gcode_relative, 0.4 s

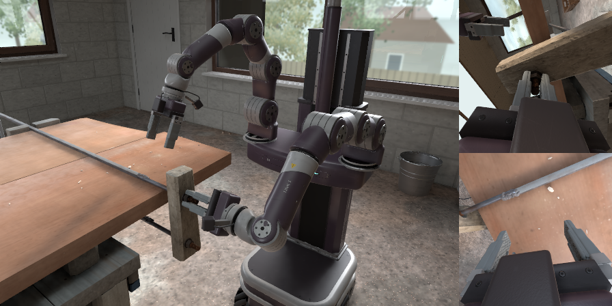R 482 -275 864, 38 -8 -92, -20 -98 0, 94. L 587 -56 787, -2 -100 0, 49 -1 -87, 18. Camera 1102 449 1202, -74 -56 -38, -60 80 1

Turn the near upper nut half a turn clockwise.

T1 G91 G1 X-0.1 Y-0.1 Z0.0
T2 G91 G1 X-0.2 Y-0.4 Z0.4 A-0.8 B-41.8 C0.5 S0.3
